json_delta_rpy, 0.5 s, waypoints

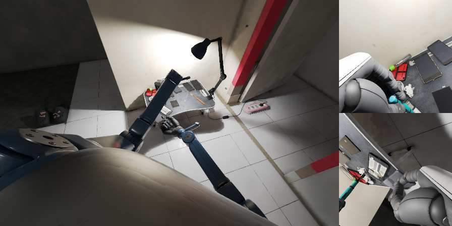R 654 373 364, 32 87 37, 13 35 -93, 0, tips 46 111 135, 41 156 173, 7 57 91, -14 54 83, -31 53 78. L 805 431 408, 3 4 -100, -53 -84 -5, 4, tips 21 -55 177, 34 -78 178, 9 -81 177, -14 -61 79, -32 -60 72. Camera 124 39 1115, 57 30 -76, 47 -88 0

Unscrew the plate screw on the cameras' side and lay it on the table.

{"right": {"position": {"x": -0.1, "y": 0.5, "z": -0.2}, "rotation": {"roll": -0.2, "pitch": 0.4, "yaw": 0.0}, "thumb": {"thumb_x": -0.1, "thumb_y": 0.8, "thumb_z": 0.2}, "index": {"index_x": 0.0, "index_y": 0.4, "index_z": -0.5}, "middle": {"middle_x": 0.0, "middle_y": 0.0, "middle_z": -0.1}, "ring": {"ring_x": -0.1, "ring_y": 0.1, "ring_z": -0.1}, "little": {"little_x": 0.3, "little_y": 0.1, "little_z": -0.1}}, "left": {"position": {"x": 36.4, "y": 24.9, "z": -5.8}, "rotation": {"roll": -0.6, "pitch": -1.3, "yaw": -32.2}, "grip": 0.00, "thumb": {"thumb_x": 1.1, "thumb_y": -13.7, "thumb_z": -4.5}, "index": {"index_x": -1.4, "index_y": 5.1, "index_z": -2.0}, "middle": {"middle_x": 0.1, "middle_y": 8.9, "middle_z": -3.6}, "ring": {"ring_x": -0.2, "ring_y": -0.2, "ring_z": -0.3}, "little": {"little_x": 0.5, "little_y": 0.0, "little_z": 0.1}}}
